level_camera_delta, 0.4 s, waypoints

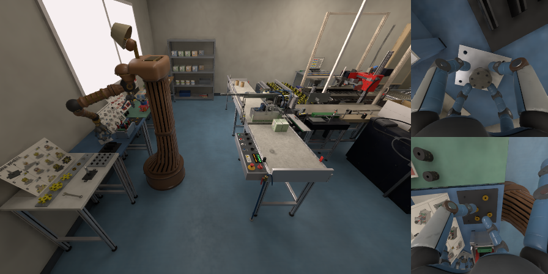R -1032 902 2030, 0 100 0, 66 0 -75, 26, tips 0 -23 179, 146 0 158, 0 22 178, -146 0 158. L -1191 1058 1471, 1 100 0, 28 0 -96, 63, tips 0 41 179, 42 0 179, 0 -41 179, -41 0 179. Base. Camera 1101, 0 58 82, 100 0 0

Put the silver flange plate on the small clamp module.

R500500500t500500500i499500501r500500500 L500507500500500501501t500500500i501500500m500500500r500500500 B500500500
